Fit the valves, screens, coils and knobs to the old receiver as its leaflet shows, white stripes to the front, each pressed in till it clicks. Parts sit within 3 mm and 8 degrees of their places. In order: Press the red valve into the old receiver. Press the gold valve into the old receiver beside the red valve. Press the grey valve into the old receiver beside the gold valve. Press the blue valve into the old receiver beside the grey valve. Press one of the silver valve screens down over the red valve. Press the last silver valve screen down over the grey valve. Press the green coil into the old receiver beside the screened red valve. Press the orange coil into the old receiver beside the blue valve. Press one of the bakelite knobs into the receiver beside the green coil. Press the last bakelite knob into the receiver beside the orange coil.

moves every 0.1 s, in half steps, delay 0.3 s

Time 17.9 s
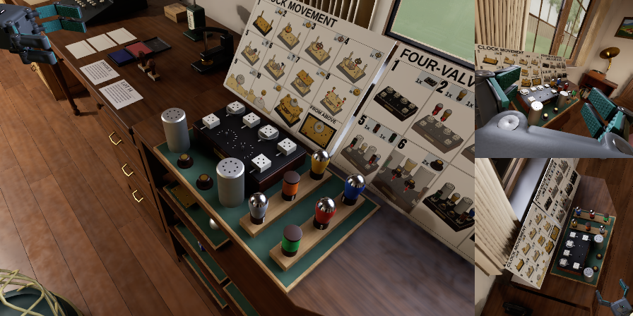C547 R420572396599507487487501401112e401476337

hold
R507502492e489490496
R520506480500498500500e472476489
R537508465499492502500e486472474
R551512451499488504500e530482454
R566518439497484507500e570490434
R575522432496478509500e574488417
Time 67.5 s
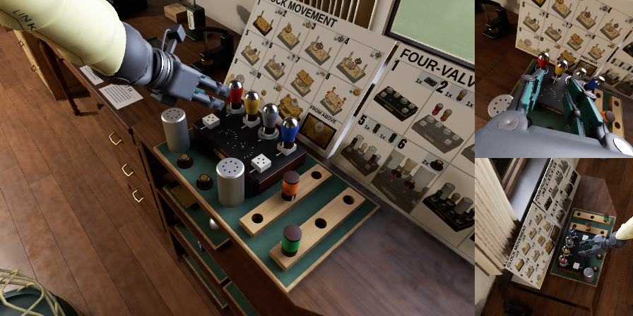C547 R480599388548568555575500434046e434471277

R440528512e501508526
R463526507e510514519
R484524503e515516510
R494518500e516514504
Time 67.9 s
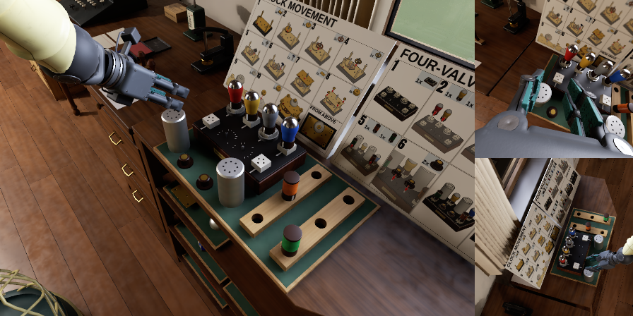C547 R460604392546570555577500436046e432471284

R498512499e513510500
R500506500e508506501
Re502502501
hold
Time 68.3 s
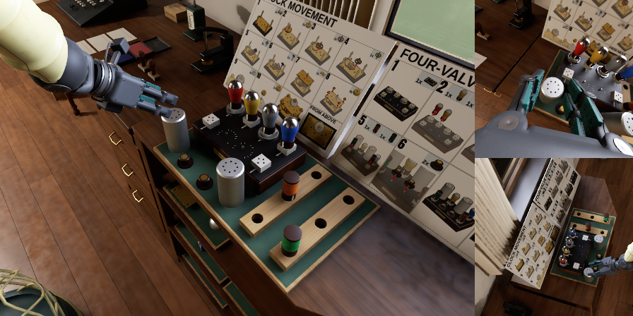C547 R457609392545570555577500436046e435474286

hold
hold
R506514502500500500534
R511530504
R514548508
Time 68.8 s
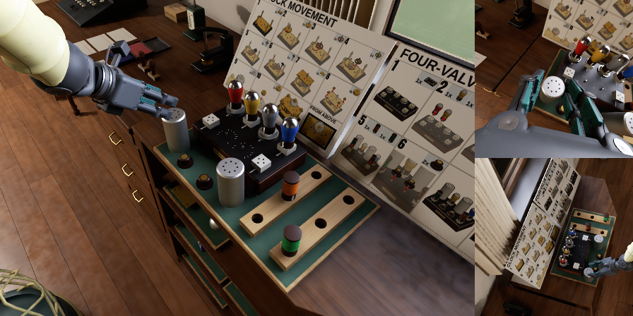C547 R457609392545570555577500437046e435474286

R513558511
R508556512e540550526
R507548511e530542522
R504536508e522532515
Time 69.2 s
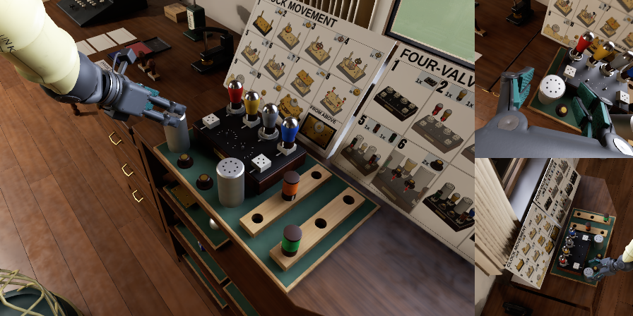C547 R459617394545571555577500437080e443483289

R503524503e516524508
R501514503e511514504
R499510502e507510503
R500506500e504506501
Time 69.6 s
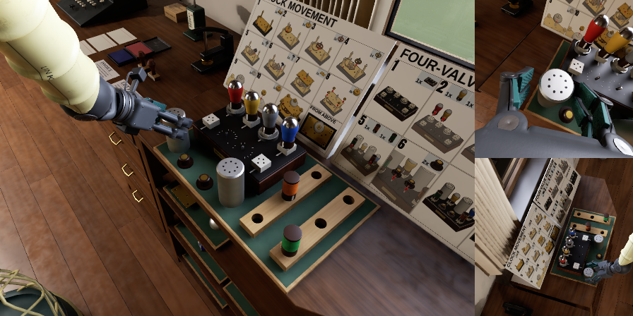C547 R461626396545570555577500436080e448490293

R500502500
hold
hold
R500498500500500500460
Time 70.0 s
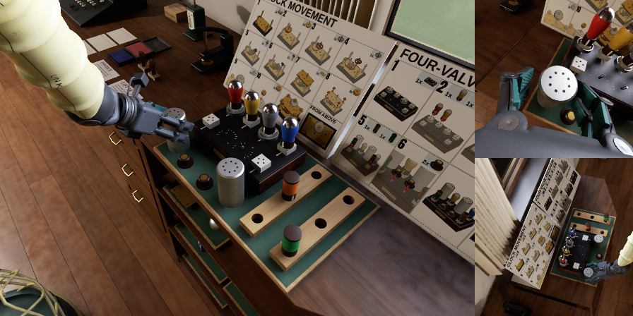C547 R461628396545570555577500436080e449491293

R500498500500500500460
R500500500500500500460
R499500502500500500460
R500500500500500500490
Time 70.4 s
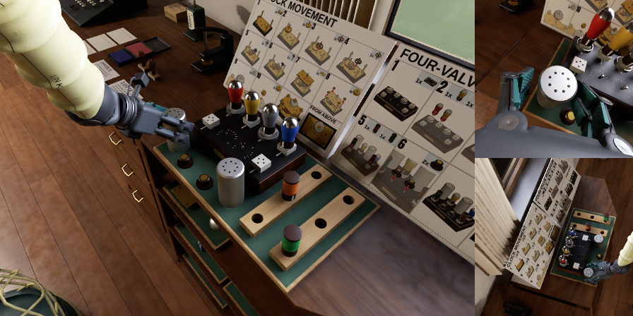C547 R461628396545570555577500436062e449491293

R500500500500500500490
R500500500500500500490
hold
hold
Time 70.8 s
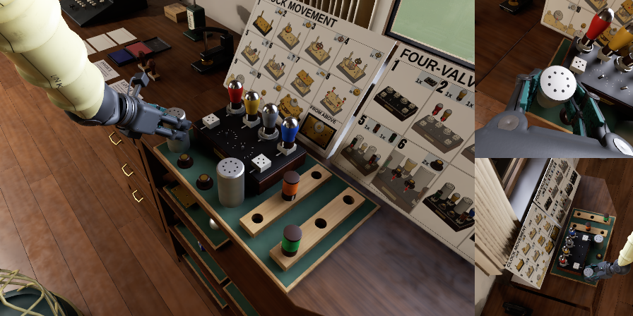C547 R461628396545570555577500436054e449491293

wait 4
R500502500
hold
hold
R500484500
R502464501500504500500
R505440504500516500500
R510422508500530500500e417422533
R522410515498542499500
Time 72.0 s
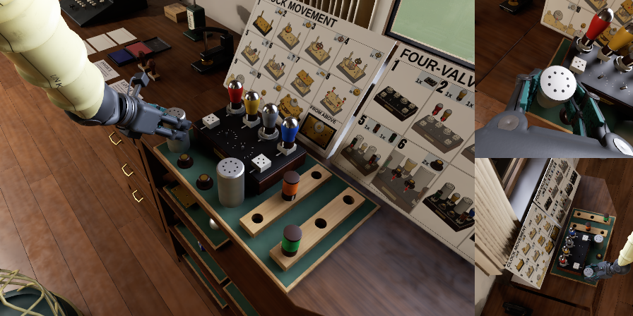C547 R461626396545570555577500436054e447488292

R535408522498550499500
R549412529498554499500
R559420537498554499500
R567430544501554498500
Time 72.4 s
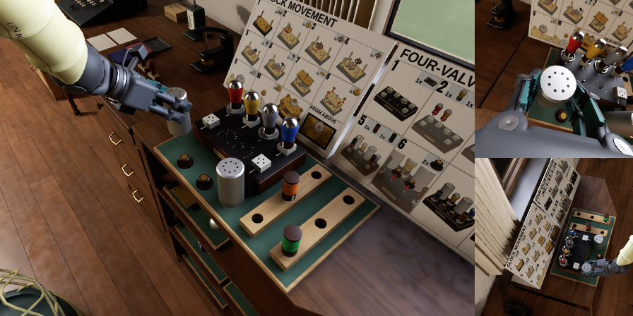C547 R465609398557570543560500420054e427472301

R572440546501554498500
R574452547501552498500
R572458546500548500500
R564470541498538499500
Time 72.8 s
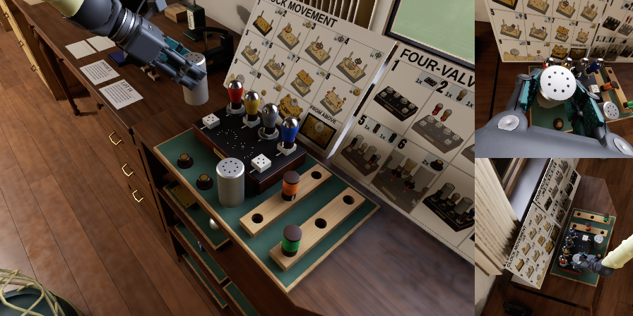C547 R478593406569570517524500403054e415469315

R553482535499528497500
R536500524501518496500
R522512515501510498500
R509518505
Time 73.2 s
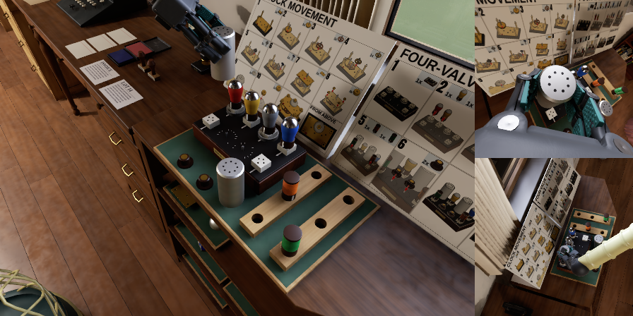C547 R493585415570571493491499400054e419479325

R504516501
R500514500
R498510499
hold
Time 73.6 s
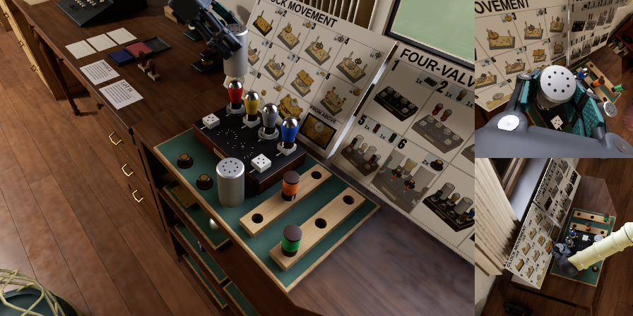C547 R497587418570570489485500401054e420483329

hold
R500498500
hold
hold
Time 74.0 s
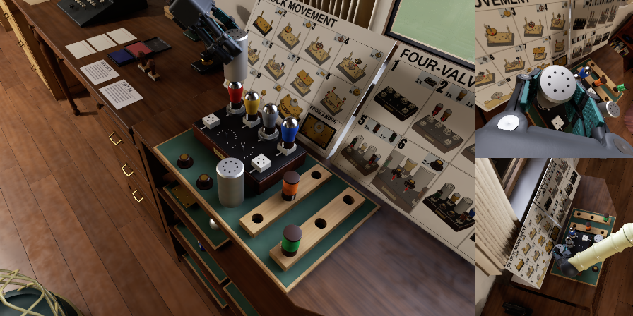C547 R497589418570570489485500401054e420484330

hold
R500508500
R503518499
R503534499503500499500
R501546498
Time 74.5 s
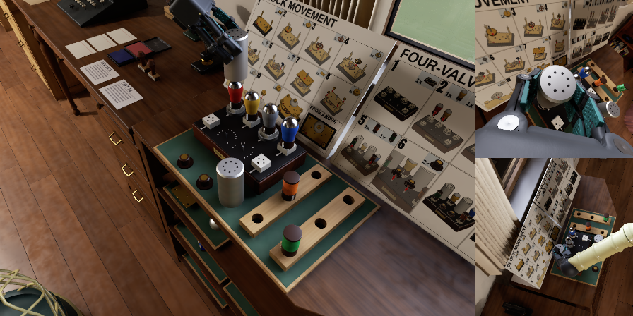C547 R497590418570570489485500401054e420484330

R498552495504500500500
R497554497506500500500
R498552495507500498500
R498550495
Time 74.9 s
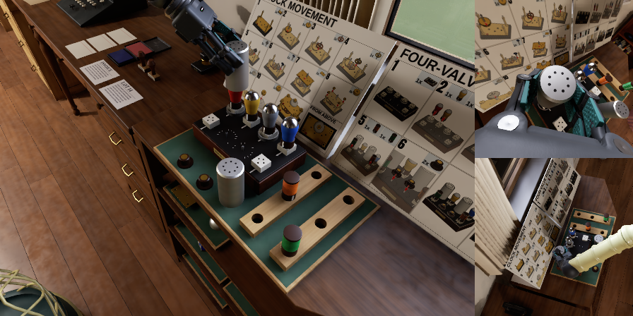C547 R497599417570570490485502401054e422487332

R498542495503498499500e499514515
R499534497e498512512
R499520497502500501500
R498512499
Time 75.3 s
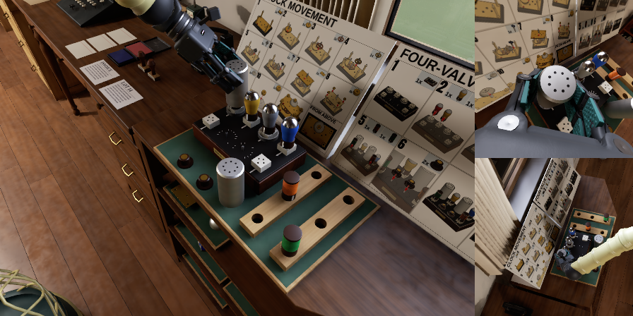C547 R497610416571570493485506401054e423491336

R499506502
R500502504
R502502505
R502502507
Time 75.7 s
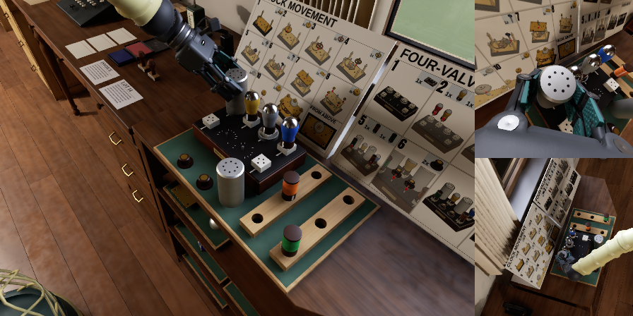C547 R497613416571570494485506401054e423493337

R502504507498500499500
R501504509496500499500
R502506507496500499500
R500508506498500499500
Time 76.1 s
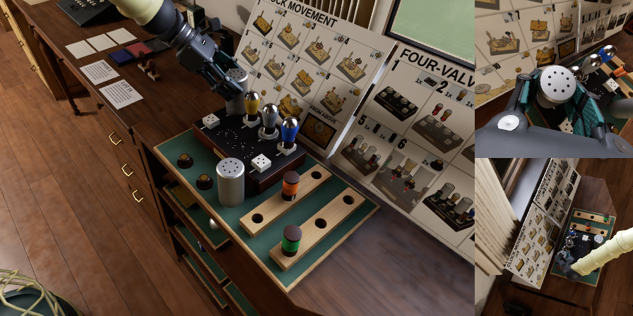C547 R497613417570571492485503401054e424494337

R500508504500500500500
hold
hold
R501498503
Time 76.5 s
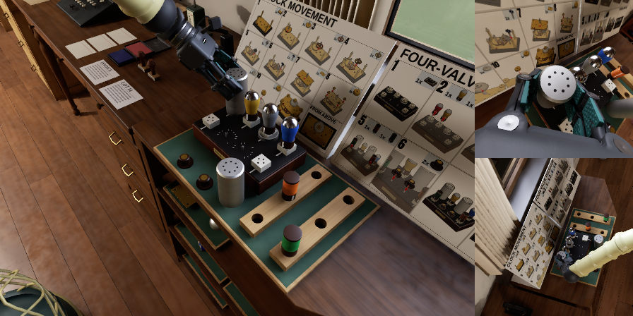C547 R497614418570570489485500401054e424495339

R500490504500500500500
R502486507493500502500
R498488510489500502500
R496498509491500501500
R498504506
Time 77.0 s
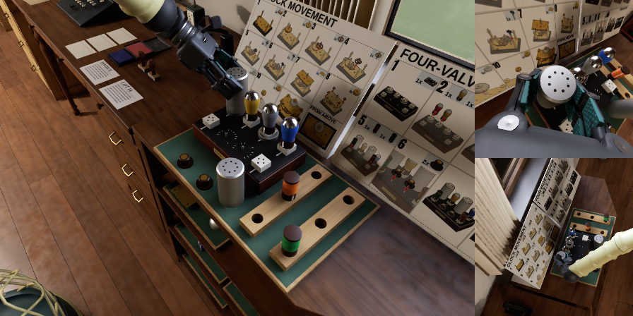C547 R497613418570570489485499401054e424495339

R500508500
R501510498
R499508497
R497502497
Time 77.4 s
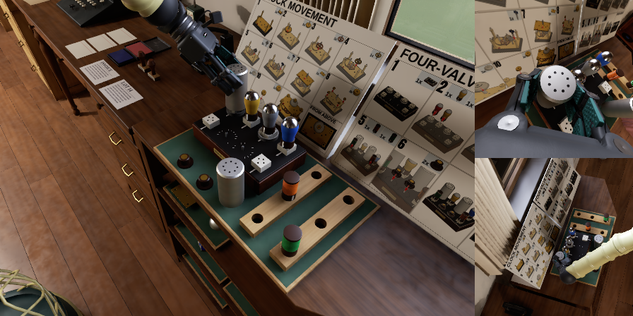C547 R497612420570570485485494401054e424497340

R498500495
R500500494502500501500
R500502494504500501500
R500502496506500500500
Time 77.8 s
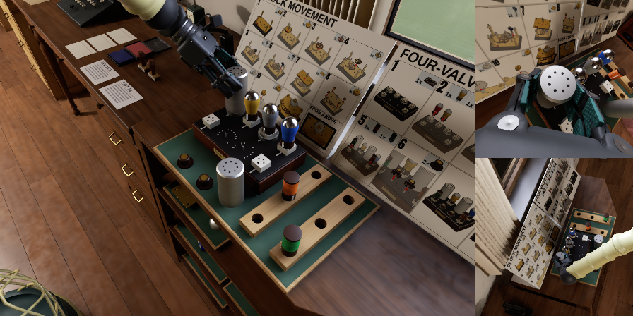C547 R497614419570570485485494401054e424497340

R499504497507500498500
R499504497505500498500
hold
R500500500
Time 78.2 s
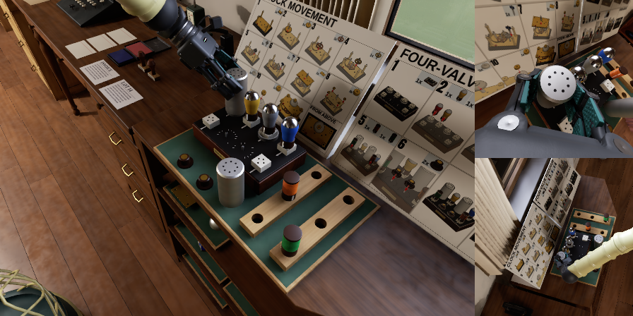C547 R497614418569571488485498401054e424496339

hold
hold
R500504500
R500510500
R500512500
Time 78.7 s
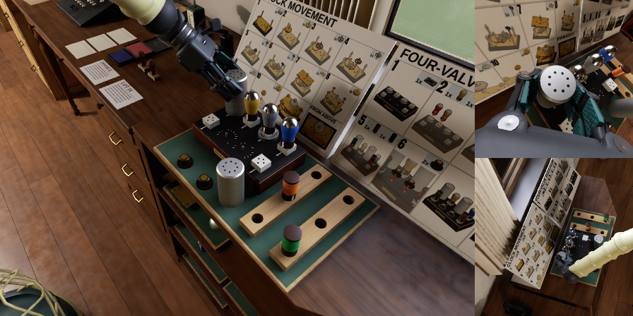C547 R497615418570571489485499401054e424496339

R500510500
hold
R502508501500500500500
hold
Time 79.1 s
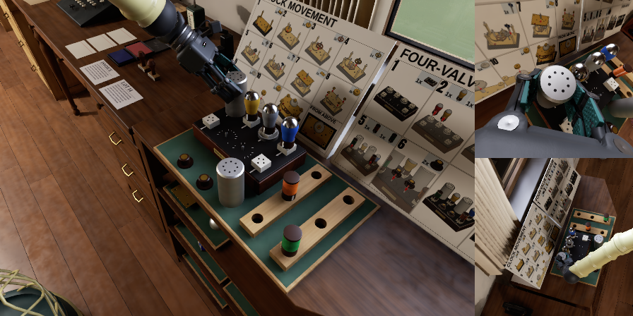C547 R497616418570570489485500401054e424497339

hold
R502504501
R500502500
R500500500
R500498500
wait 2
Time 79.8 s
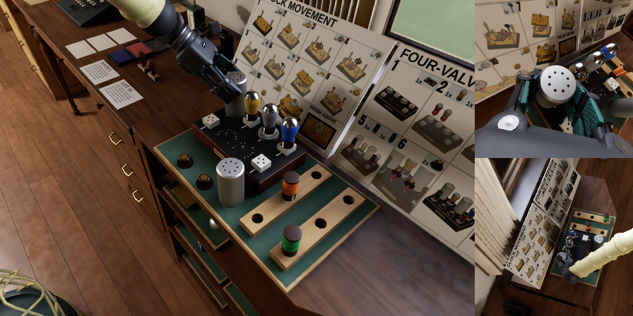C547 R497616418570570489485500401054e424496339

R500498500500500500515
R500498500500500500514
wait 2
R500490500
R500472500
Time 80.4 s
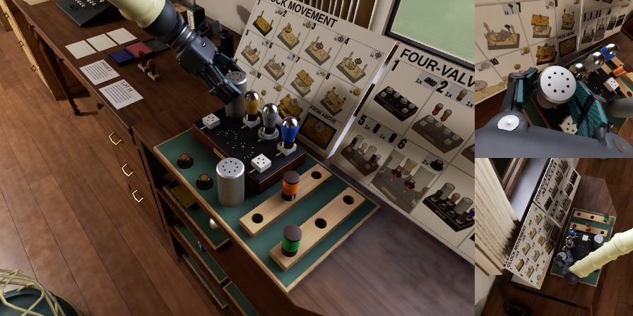C547 R497616418570570489485500401068e424496339

R498452499
R499436497e488464476
R497436484499494502500e487454465
R496444464499488502500e492446448
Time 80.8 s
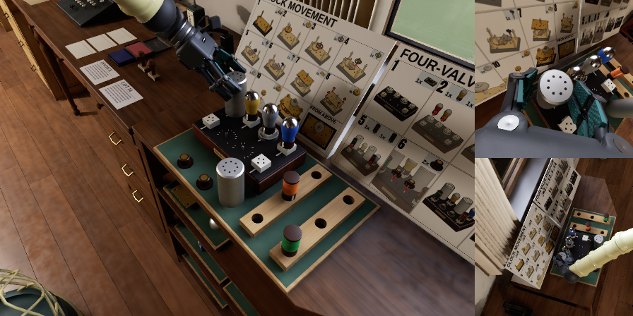C547 R497610418570570489485500401068e423493337

R495460438500482500500
R494474414500474500500
R490486400500468500500
R489496393500466500500
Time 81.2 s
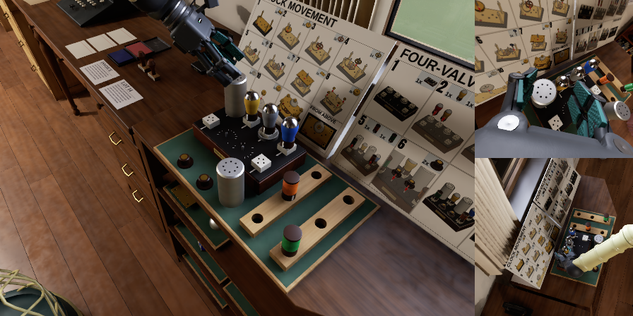C547 R496599410571571495493500400068e421482326

R488504391499466502500
R489510393499468502500
R489512393499468502500
R490516391499466502500
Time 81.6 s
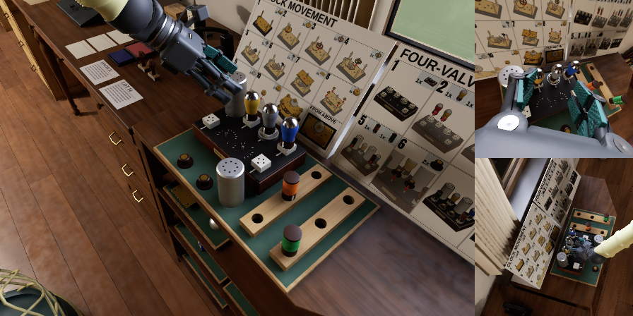C547 R494597388570570513519500402068e420469305

R489520398499468502500
R490524407500470500500
R491528422500476500500
R493528444500486500500
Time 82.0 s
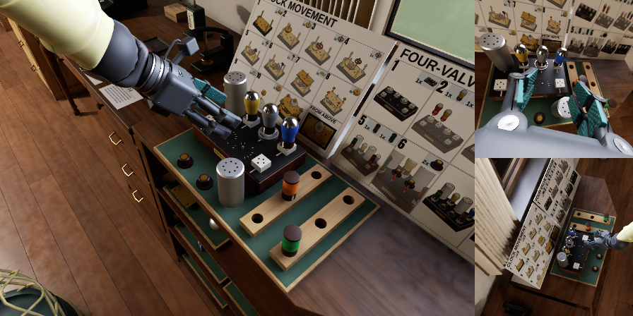C547 R491600365564571530543500409068e428466276

R496526466499492502500
R499524487
R499518497500500500500
R500512500
